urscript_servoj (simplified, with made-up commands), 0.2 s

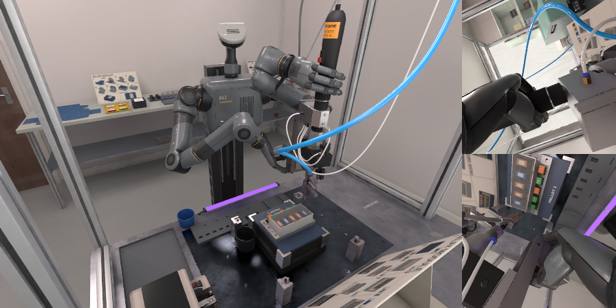R joints 32 24 -31 125 59 -81 169, 507 95 271, 19 98 -7, 0 -7 -100, 61, tips 17 15 124, 28 93 124, 6 92 125, -14 43 56. L joints 76 27 -43 98 -6 -107 -13, 638 110 545, 47 84 -27, -88 46 -10, 5, tips 20 -30 122, 24 -56 126, 6 -47 121, -13 -49 120. Torso joints 672. Base. Camera 1160 -345 692, -85 25 -47, 30 95 -3
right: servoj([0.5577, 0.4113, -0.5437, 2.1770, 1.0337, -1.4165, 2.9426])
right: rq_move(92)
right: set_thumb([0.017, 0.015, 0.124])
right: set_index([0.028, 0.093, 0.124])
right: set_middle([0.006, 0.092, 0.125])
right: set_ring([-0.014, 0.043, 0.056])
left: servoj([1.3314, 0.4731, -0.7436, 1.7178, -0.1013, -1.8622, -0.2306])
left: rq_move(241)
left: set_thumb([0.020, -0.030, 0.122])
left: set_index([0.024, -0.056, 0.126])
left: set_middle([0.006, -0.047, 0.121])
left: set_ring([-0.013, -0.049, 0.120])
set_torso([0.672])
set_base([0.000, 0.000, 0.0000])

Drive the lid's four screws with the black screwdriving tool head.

right: servoj([0.5627, 0.4167, -0.5464, 2.1947, 1.0279, -1.4279, 2.9524])
right: rq_move(132)
right: set_thumb([0.019, 0.039, 0.119])
right: set_index([0.027, 0.073, 0.124])
right: set_middle([0.006, 0.071, 0.122])
right: set_ring([-0.013, 0.043, 0.057])
left: servoj([1.3379, 0.4659, -0.7332, 1.7284, -0.1014, -1.8810, -0.2290])
left: rq_move(255)
left: set_thumb([0.022, -0.056, 0.113])
left: set_index([0.022, -0.034, 0.117])
left: set_ring([-0.013, -0.048, 0.120])
set_torso([0.674])
set_base([0.000, 0.000, -0.0003])
